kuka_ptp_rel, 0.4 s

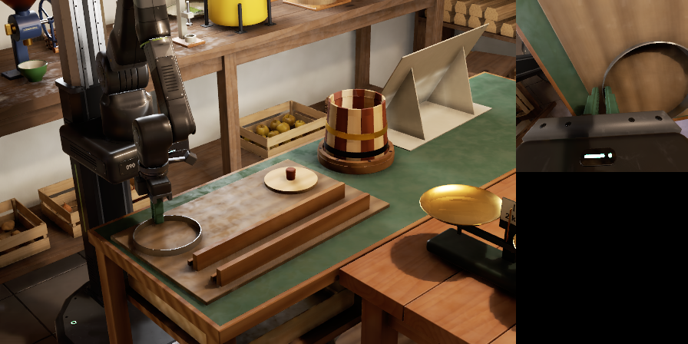R joints 14 48 101 0 37 -88, 444 -164 27, -9 2 -100, 96 -28 -9, 11. Torso joints 496. Base. Camera 1838 -976 936, -70 56 -45, 64 77 -4

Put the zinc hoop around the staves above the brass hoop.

PTP_REL {A1 0.01, A2 0.18, A3 -0.08, A4 -0.01, A5 -0.08, A6 0.00}
GRIP(0.2)
